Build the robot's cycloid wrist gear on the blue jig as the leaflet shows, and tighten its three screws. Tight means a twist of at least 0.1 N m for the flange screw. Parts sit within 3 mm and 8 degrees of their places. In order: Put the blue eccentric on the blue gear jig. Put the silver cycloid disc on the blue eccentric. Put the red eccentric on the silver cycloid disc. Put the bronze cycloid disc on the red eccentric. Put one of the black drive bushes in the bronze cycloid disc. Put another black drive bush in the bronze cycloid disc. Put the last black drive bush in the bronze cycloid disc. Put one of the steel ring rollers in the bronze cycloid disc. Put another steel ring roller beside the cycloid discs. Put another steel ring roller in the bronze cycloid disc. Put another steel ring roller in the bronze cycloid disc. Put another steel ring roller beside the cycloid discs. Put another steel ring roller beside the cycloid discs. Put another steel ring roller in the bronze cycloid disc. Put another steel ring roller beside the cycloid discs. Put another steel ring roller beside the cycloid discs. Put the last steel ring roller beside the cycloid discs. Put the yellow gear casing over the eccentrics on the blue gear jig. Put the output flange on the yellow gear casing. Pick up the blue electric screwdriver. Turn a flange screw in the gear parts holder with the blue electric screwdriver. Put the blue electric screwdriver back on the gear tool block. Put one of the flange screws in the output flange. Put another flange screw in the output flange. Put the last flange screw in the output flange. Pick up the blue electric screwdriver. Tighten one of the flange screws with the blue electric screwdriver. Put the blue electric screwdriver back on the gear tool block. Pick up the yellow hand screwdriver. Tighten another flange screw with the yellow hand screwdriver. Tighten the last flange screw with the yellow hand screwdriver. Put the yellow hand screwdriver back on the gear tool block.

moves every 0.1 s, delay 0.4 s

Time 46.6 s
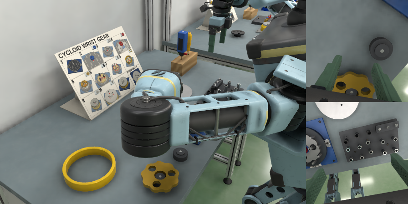C533 R563607523500600500554500584110e624564568 L505652422500600500597500477051e499580345

L486514479
L490511487
L495506494
hold
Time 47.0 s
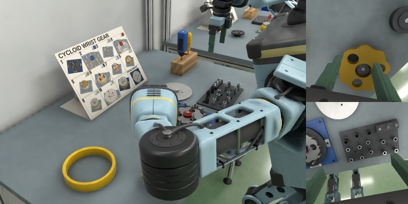C533 R563607523500600500554500584110e624564568 L497654406500600500599500486051e508584330

hold
L500501500
L500503500
L501505500
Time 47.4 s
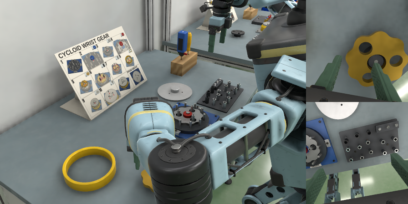C533 R563607523500600500554500584110e624564568 L494658401500600500599500487051e510585327

L501505500e499498501
L501505500
L500505500
L500506499
L500505499
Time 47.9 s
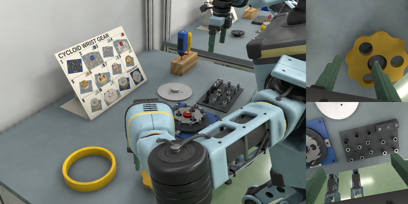C533 R563607523500600500554500584110e624564568 L494660400500600499599500487051e510585328

L501504500501499500500
L501504500
L501504500
L500504500
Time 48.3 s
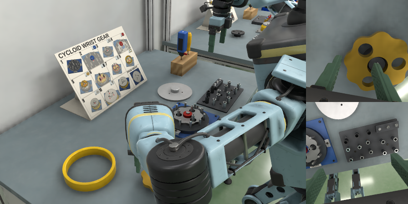C533 R563607523500600500554500584110e624564568 L494662400500600499599500487051e509585328

L500503500
L500503500
L500503500
hold
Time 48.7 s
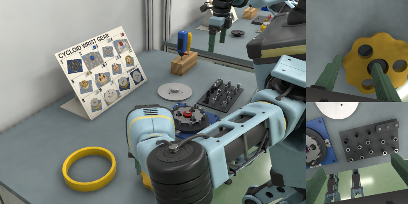C533 R563607523500600500554500584110e624564568 L494664400500600500599500488051e510586328

L500501500
hold
hold
L500501500500500500460
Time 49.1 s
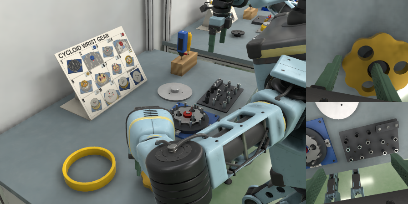C533 R563607523500600500554500584110e624564568 L494665400500600500599500488051e509586328

L500500500500500501460
L500501500500500500460
L500501501500500500490
L500500501500500501490
L500500500500500500490
L500501500500500500500
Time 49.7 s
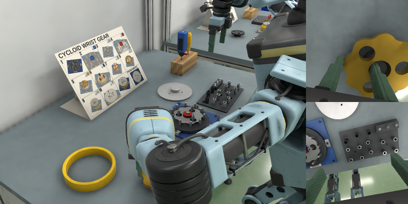C533 R563607523500600500554500584110e624564568 L494665400500600500599500488044e509586328

hold
hold
hold
hold
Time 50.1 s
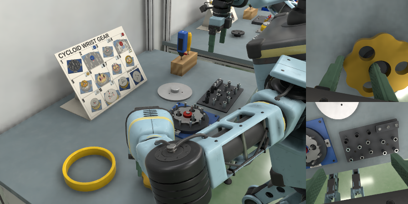C533 R563607523500600500554500584110e624564568 L494665400500600500599500488044e509586328

L500499500
L500498500
L500495500
L500493501
L500491501
L500490501
L500488500
L501489500
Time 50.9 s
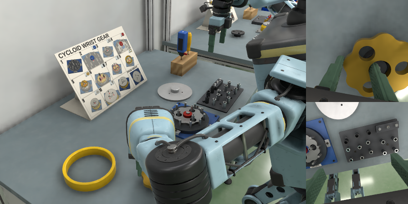C533 R563607523500600500554500584110e624564568 L494664400499600500599501488044e510586328

L501492500
L500495500
hold
hold
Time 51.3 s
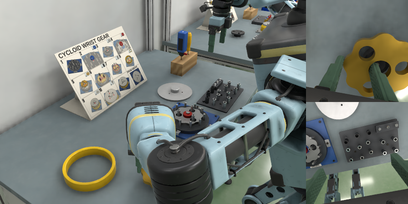C533 R563607523500600500554500584110e624564568 L494660400499600500599501488044e510585327

L501498500
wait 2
L501498500500500498500
L501495500
L500491500
L500486500
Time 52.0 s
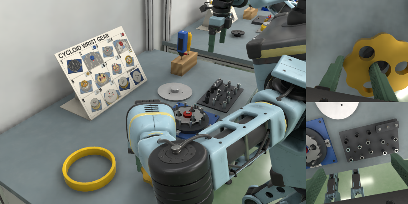C533 R563607523500600500554500584110e624564568 L494660400499600500599501488044e510585327

L501482500
L503481504499498500500
L507483512500496500500
L511489522500493499500e486491517
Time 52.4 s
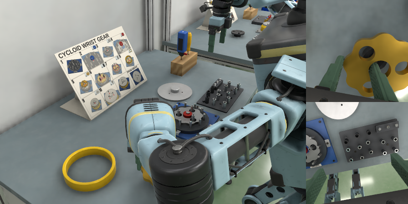C533 R563607523500600500554500584110e624564568 L494657400500600500599500488044e511585327

L513494529500491499500
L513497532499490499500
L514498532500490499500
L515498531500490499500
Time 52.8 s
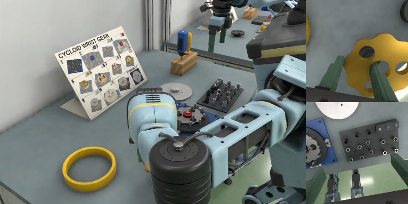C533 R563607523500600500554500584110e624564568 L497651405500600500600500494044e508582330

L514497531500490499500e484493534
L514497532500490499500
L514498532500490499500
L514498531500490499500
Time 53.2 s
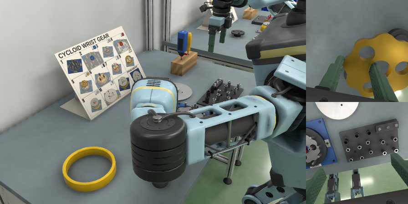C533 R563607523500600500554500584110e624565568 L502651419499600500600501509044e499580344

L513496531501490499500e491495535
L514497531501490499500
L515499531500490499500
L514497533500490499500
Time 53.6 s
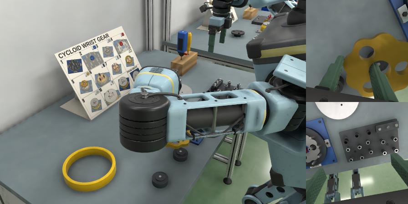C533 R563607523500600500554500584110e624564568 L508651433499600499597501525044e493578360

L514497533501490499500
L513497532501490499500e501497535
L513498531500490499500
L513497530501490499500
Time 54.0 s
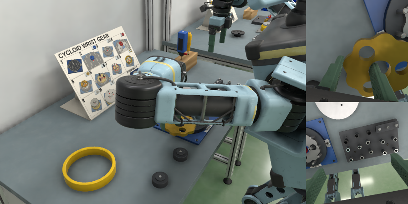C533 R563607523500600500554500584110e624565568 L514651447500600499592501540044e490577376

L514499528501491499500
L512498524501493499500
L510501519500495499500
L508503514501497499500
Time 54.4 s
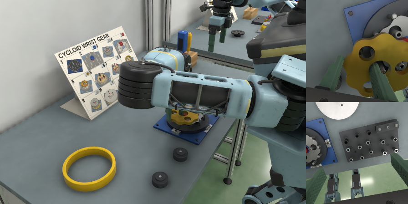C533 R563607523500600500554500584110e624564568 L519651460500600499584500554044e491577392

L506504510
L503503505
hold
hold
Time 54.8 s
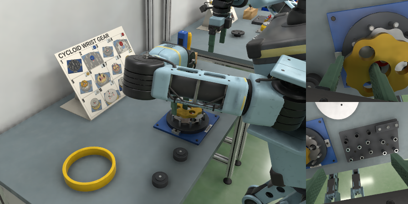C533 R563607523500600500554500584110e624564568 L523652469500600499580500560044e492578401

hold
hold
L501498500501499500500
L500499501
L500500501
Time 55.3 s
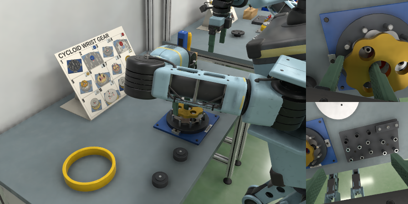C533 R563607523500600500554500584110e624564568 L524653470500600499580500560044e492579403

L500501501
L501502501
L501502501
L500502500
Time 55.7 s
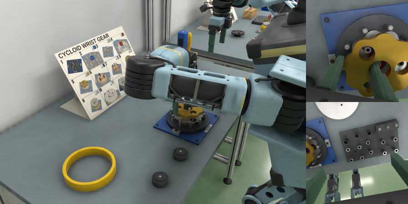C533 R563607523500600500554500584110e624564568 L524654471500600500579500561044e492579403

L500502500
L501502499
L501502500
L501502500
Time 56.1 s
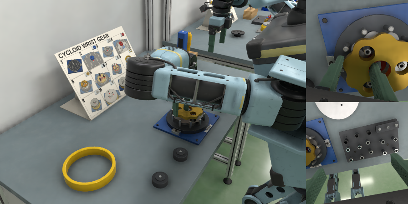C533 R563607523500600500554500584110e624564568 L524656471500600500579500561044e493581403

hold
hold
hold
hold
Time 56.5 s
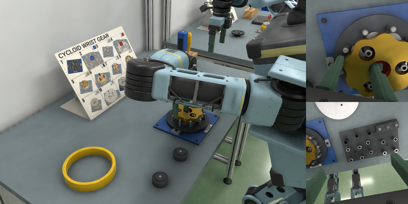C533 R563607523500600500554500584110e624564568 L524658471500600500579500561044e493582404

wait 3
L500498500
hold
L500499500
L500500500
hold
L500499500
L500500500
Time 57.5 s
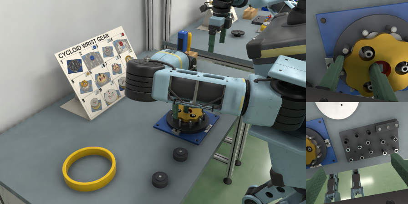C533 R563607523500600500554500584110e624564568 L524658471500600500579500561044e493582404

hold
L500498500
hold
hold
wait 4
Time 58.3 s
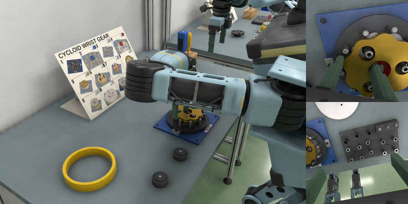C533 R563607523500600500554500584110e624564568 L524658471500600500579500561044e492582403

L501498500501500500500
hold
L500499500
hold
L500500501
L500501501
L500498500
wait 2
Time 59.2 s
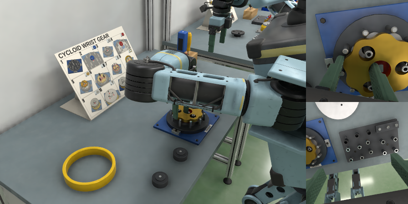C533 R563607523500600500554500584110e624564568 L524658471500600500579500561044e492582403

hold
hold
hold
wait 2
L501499501
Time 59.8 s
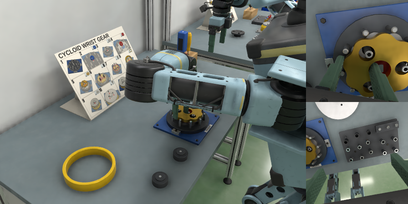C533 R563607523500600500554500584110e624564568 L524658471500600500579500561044e492582403

L501500501
hold
L500500500
hold
hold
L501500501
L501500500
L500499499
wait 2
L499500500
L498500501
L499499501
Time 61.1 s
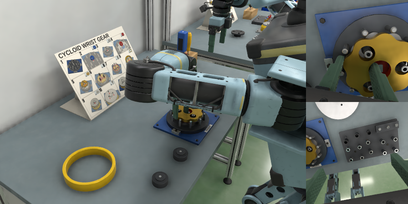C533 R563607523500600500554500584110e624564568 L524658471500600501579500561044e492582403

L500499502
hold
L501500502
L502500501
